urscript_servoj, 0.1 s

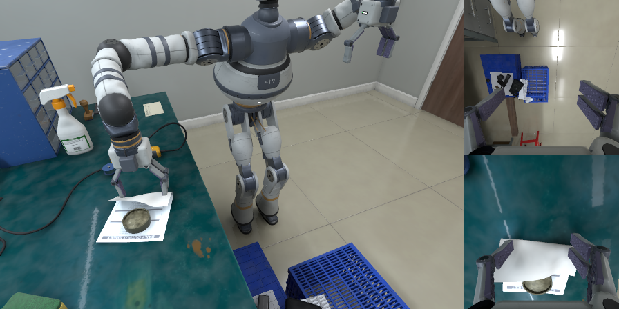R joints 143 80 47 87 -84 -80 17, 376 -508 24, 1 0 -100, 21 98 0, 98. L joints 160 41 71 107 -51 -95 61, 342 167 259, 0 0 -100, 0 100 0, 120. Torso joints 394. Camera 909 -444 480, -76 26 -59, 35 94 -4
servoj([2.4936, 1.3922, 0.8241, 1.5221, -1.4612, -1.3929, 0.2960]) # right
rq_move(47) # right
servoj([2.7880, 0.7137, 1.2389, 1.8705, -0.8856, -1.6535, 1.0724]) # left
rq_move(0) # left
set_torso([0.394])

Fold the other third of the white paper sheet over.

servoj([2.4699, 1.3982, 0.8058, 1.5308, -1.4668, -1.3587, 0.2975]) # right
rq_move(48) # right
servoj([2.7884, 0.7095, 1.2396, 1.8678, -0.8851, -1.6538, 1.0734]) # left
